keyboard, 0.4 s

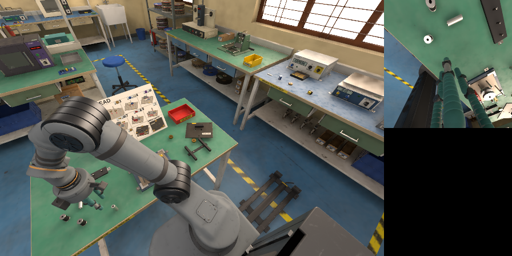R -390 676 221, 1 100 0, -68 0 73, 36. Base. Camera 762, 0 72 69, 100 0 0

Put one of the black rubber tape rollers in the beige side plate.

> a59 f10 s47 q2
